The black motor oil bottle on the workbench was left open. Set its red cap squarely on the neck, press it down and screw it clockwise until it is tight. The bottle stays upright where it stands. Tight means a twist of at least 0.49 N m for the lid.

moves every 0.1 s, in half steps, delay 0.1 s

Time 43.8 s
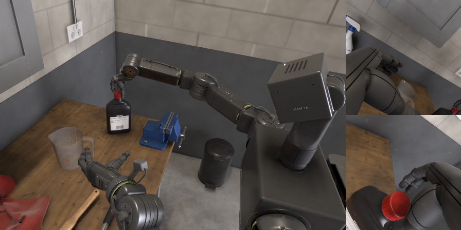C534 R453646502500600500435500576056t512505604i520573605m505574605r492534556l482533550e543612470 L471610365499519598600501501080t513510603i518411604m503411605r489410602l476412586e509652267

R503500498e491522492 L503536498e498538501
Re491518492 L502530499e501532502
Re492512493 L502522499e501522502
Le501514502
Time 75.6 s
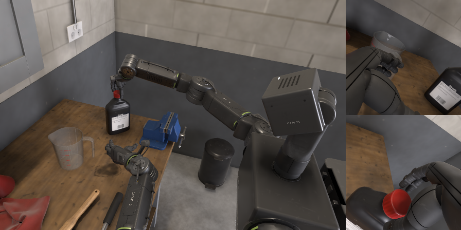C534 R453647503500600500441500581062t513502605i520577605m505577606r491534552l481533547e540614468 L471657429502534594600500498080t512509603i518413605m503412605r489412602l477414587e494653312

Rt500498500i500501500m500501500r500500502l501500501
R504482495500496500500t500496500i500504500m500504500
R504460495500492500500
R511434491500486500500r500500502l500500501
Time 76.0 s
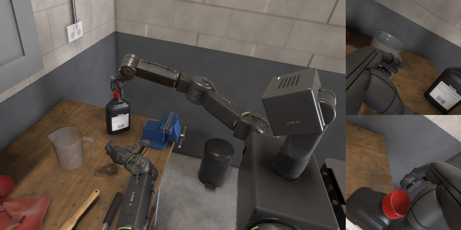C534 R453644503500600500440500580069t513499605i520580606m505580606r492534554l482533548e541613468 L471657429502534594600500498080t512508603i518413605m503412605r489412602l477414587e494653312

R519412485500484500500l500500501e512456500
R534404475500482500500l500500501e532442511
R551406464500484500500l500500501e556438521
R559426459500484500500l500500501e562448527
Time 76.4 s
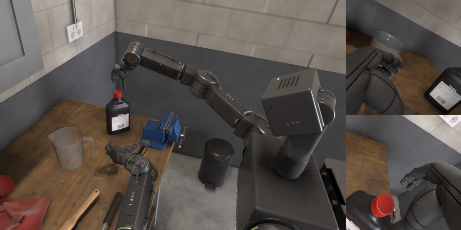C534 R458627498500600501431499573070t513498605i520581606m505581606r492534555l482533549e546605470 L471657429502534594600500498080t512508603i518413605m503412605r489412602l477414587e494653312

R559446459500486500500e561462525
R543470470497490499500e541478515
R524486481
hold
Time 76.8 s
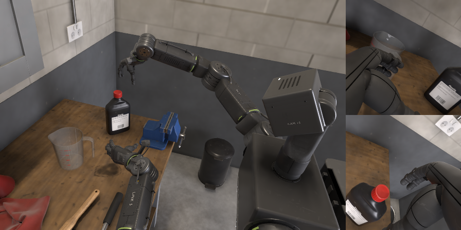C534 R465622494499600500427499569070t513498605i520581606m505581606r492534555l482533550e555600474 L471657429502534594600500498080t512508603i518413605m503412605r489412602l477414587e494653312

hold
hold
hold
hold
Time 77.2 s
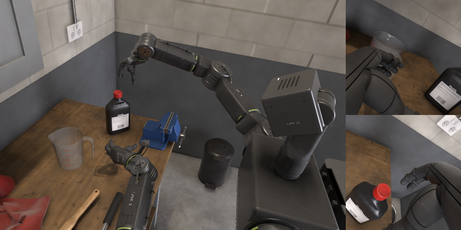C534 R465622494500600500427500569070t513498605i520581606m505581606r492534555l482533550e555599474 L471657429502534594600500498080t512508603i518413605m503412605r489412602l477414587e494653312

hold
hold
hold
hold
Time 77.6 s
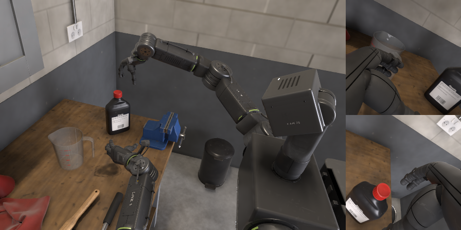C534 R465622494500600500427500569070t513498605i520581606m505581606r492534555l482533550e555599474 L471657429502534594600500498080t512509603i518413605m503412605r489412602l477414587e494653312

hold
hold
hold
hold
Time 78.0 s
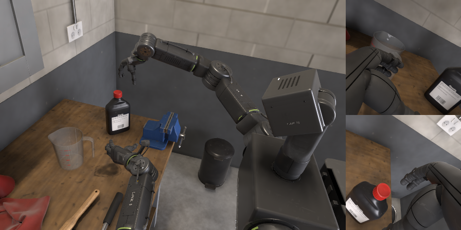C534 R465622494500600500427500569070t513498605i520581606m505581606r492534555l482533550e555599474 L471657429502534594600500498080t512509603i518413605m503412605r489412602l477414587e494653312

hold
hold
hold
hold
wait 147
done
